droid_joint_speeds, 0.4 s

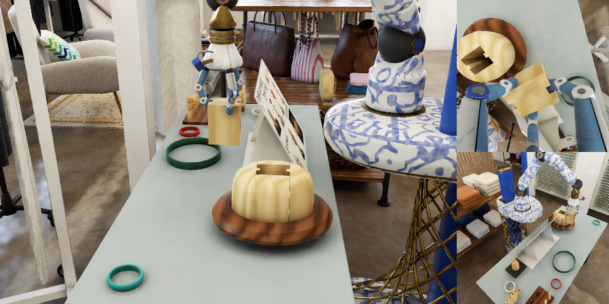R joints -46 25 -24 104 12 53 68, 461 206 267, 1 0 -100, 63 -78 1, 54, tips 0 -37 146, 27 15 145, -33 19 146. Torso joints 592. Base. Camera 154 1281 631, 24 -88 -40, -97 -26 -1

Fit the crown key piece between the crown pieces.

[-0.58, -0.34, 0.08, 0.39, -0.17, -0.10, 0.73, 0.72, 0.000, 0.000, 0.000, 0.003, 0.000, 0.001, -0.002, -0.003, -0.001, 0.000, 0.000, 0.000, 0.000]
